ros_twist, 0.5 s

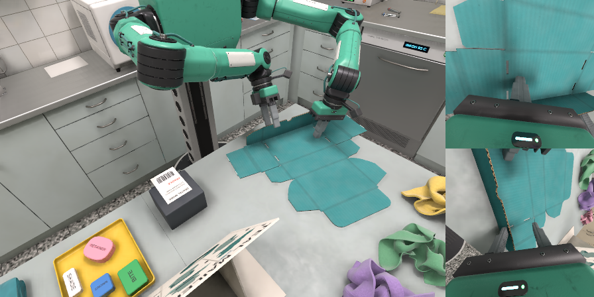R 495 14 86, 54 -12 -84, 81 -19 55, 55. L 578 155 15, -7 -26 -96, -31 -91 27, 0. Camera 997 -460 625, -64 35 -68, 55 83 -10

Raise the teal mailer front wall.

right_twist: {linear: {x: -0.034, y: 0.008, z: 0.006}, angular: {x: 0.04, y: 0.17, z: 0.00}}
right_gripper: {position: 0.055}
left_twist: {linear: {x: 0.000, y: 0.000, z: 0.000}, angular: {x: 0.00, y: 0.00, z: 0.00}}
left_gripper: {position: 0.000}
